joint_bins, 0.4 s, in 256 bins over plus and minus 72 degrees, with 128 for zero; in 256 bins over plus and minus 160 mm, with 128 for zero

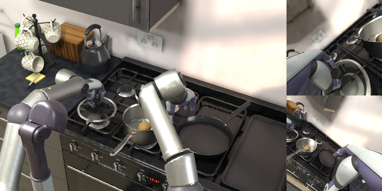R joints -37 -16 91 -46 91 45, 306 -349 392, 0 0 -100, 93 -36 0, 106, tips 16 -12 136, 28 115 137, 6 116 138, -18 116 134. L joints -25 47 67 -19 31 0, 682 -2 116, 11 -7 -99, -85 52 -13, 29, tips 16 -25 137, 24 -71 138, 5 -71 138, -13 -64 134. Camera -685 -311 1272, 78 6 -63, 9 -100 2

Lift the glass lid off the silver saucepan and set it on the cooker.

128 128 128 128 128 128 255 128 128 128 128 128 128 128 128 128 128 128 128 129 129 134 125 121 130 34 128 128 128 128 128 128 128 128 128 128 128 128
